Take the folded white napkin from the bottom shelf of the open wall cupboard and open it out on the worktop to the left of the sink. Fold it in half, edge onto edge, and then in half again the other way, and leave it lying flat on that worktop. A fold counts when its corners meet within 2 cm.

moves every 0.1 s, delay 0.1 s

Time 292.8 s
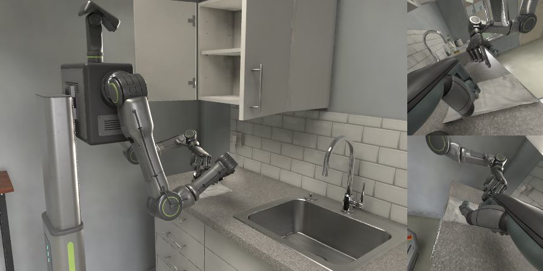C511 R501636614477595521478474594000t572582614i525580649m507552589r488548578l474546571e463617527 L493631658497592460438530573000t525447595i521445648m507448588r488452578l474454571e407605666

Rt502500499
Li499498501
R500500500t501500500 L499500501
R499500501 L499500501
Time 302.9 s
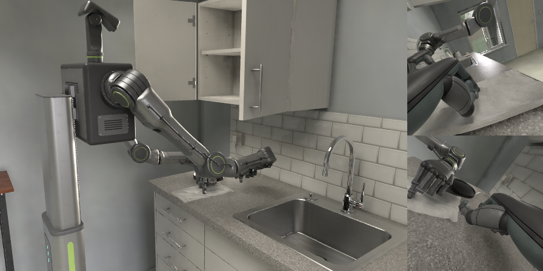C511 R553639647485596523476474593000t575582614i525580649m507552589r488548578l474546571e505589560 L501650643503584446449547572000t525447595i520441649m507448588r488452578l474454571e414602661

R498499499 L497501500
R492496491 L496495500i500503499
R484494482 L494489501i500504499
R471494473502502501500 L488484502
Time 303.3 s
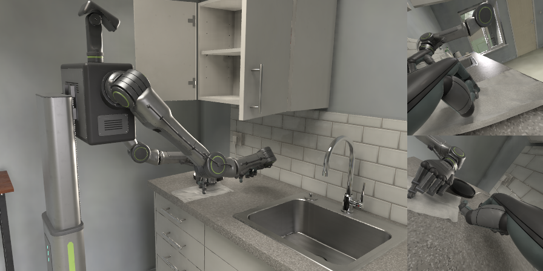C511 R553639647485596523476474593000t575582614i525580649m507552589r488548578l474546571e505590559 L501650643503584446449547572000t525447595i520441649m507448588r488452578l474454571e414602661

R459496468504503502500 L481483503501499500500i500501500
R449499465506504503500 L474485504i500498501
R444502466507505504500 L469488505501499501500
R442504467508505504500 L468490506501499501500
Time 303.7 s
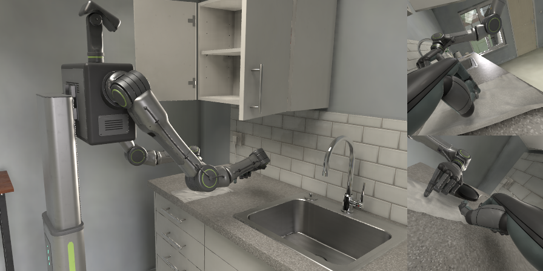C511 R542637638485595527479471593000t575582614i525580649m507552589r488548578l474546571e495601547 L496645644503585447448546572000t525447595i521444648m507448588r488452578l474454571e409606659

R442504468508505505500 L467491506
R442504467508505504500 L467492505500499501500
R441504467508505505500 L468491505500499501500
R441504467508505504500 L468491504500499501500
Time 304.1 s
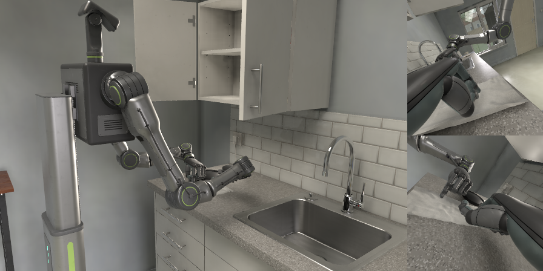C511 R526638629483592535485463592000t575582614i525580649m507552589r488548578l474546571e477612532 L487642646503585448447545571000t525447595i521444648m507448588r488452578l474454571e400611657

R441505468508505504500 L469492504501499501500
R444507474506504504500 L471497501
R447510482504503503500 L476502498
R451513491503502502500 L481508494
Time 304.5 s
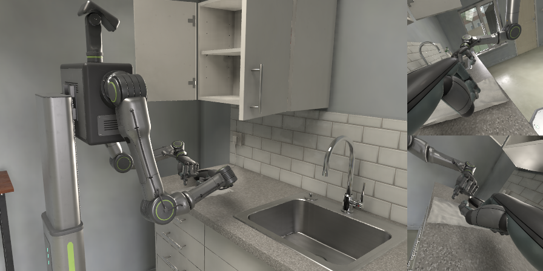C511 R507639618483588544492454589000t575582614i525580649m507552589r488548578l474546571e456619519 L477640647503586449445544571000t525447595i521444648m507448588r488452578l474454571e391614656

R455516498 L485512492
R460518502 L488515490500500500500
R466518503 L490516491
R476519503 L492517493
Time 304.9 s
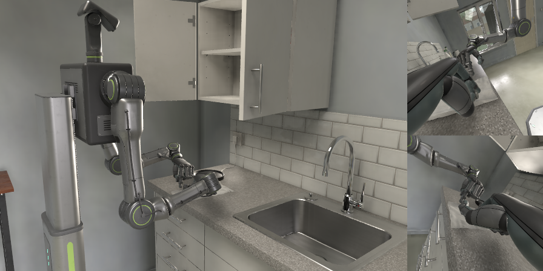C511 R490645616482586547495451587000t575582614i525580649m507552589r488548578l474546571e438621518 L471643645503586449445544571000t525447595i521444648m507448588r488452578l474454571e387616653

R486519502 L495516496
R494516501 L498515498
R498512501 L500512500
R499507500 L500507500
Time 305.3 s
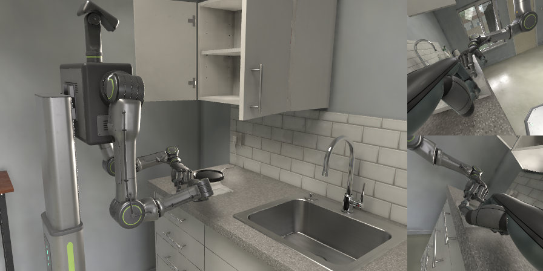C511 R484651616482586547495451587000t575582614i525580649m507552589r488548578l474546571e431621521 L469648643503586449445544571000t525447595i521444648m507448588r488452578l474454571e385617650

hold
hold
R499502500499500500500 Li499498500
hold
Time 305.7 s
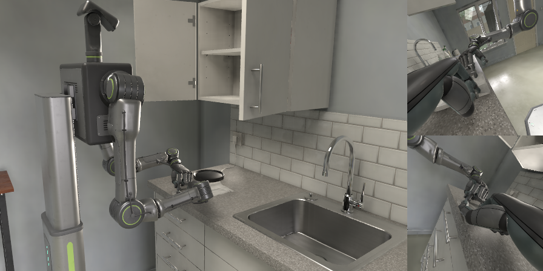C511 R484652617482586548495451587000t575582614i525581650m507552589r488548578l474546571e431621521 L469650643503586449445544571000t525447595i521444648m507448588r488452578l474454571e385617651

hold
Li499497501
R498501499 L497502499
R496501498 L494502498i499496501
R492501496 L491502495i499497501
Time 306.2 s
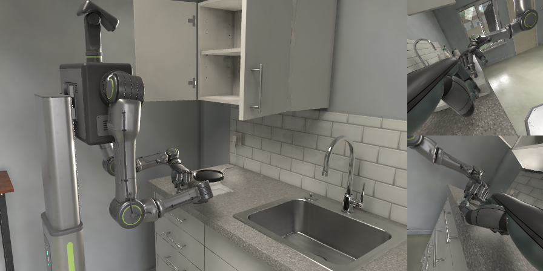C511 R483652617482586547495451587000t575582614i525581650m507552589r488548578l474546571e431621521 L469650643503586449445544571000t525448595i521444648m507448588r488452578l474454571e385617651

R489501493 L487502492
R487501492 L485502491
R487501492t500501500 L484502491
R488501493t498501500 L486501492
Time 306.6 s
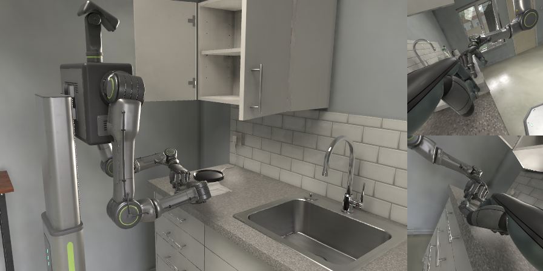C511 R481652615482586547495451587000t575581614i525582650m507552589r488548578l474546571e428621520 L466650642503586449445544571000t525447595i520440649m507448588r488452578l474454571e382618648

R490501494t499500501 L488501493i500502499
R492499496t499499501 L491499495i500503499
R495495497t499499500 L494495497i500503499
R497488496 L494487500i500503499
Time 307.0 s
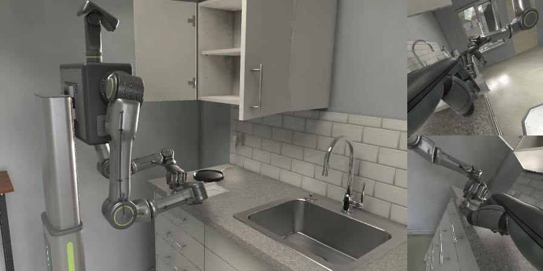C511 R478652613482586547495451587000t574582615i525582650m507552589r488548578l474546571e424621519 L463650640504586449445544571000t525447595i520440649m507448588r488452578l474454571e379619645

R499480493t498500500 L491477503
R499475489502501499500 L487473504499498498500
R497475486505502498500 L483476504498494494500
R494479484509504497500t499500501 L481484501496490489500
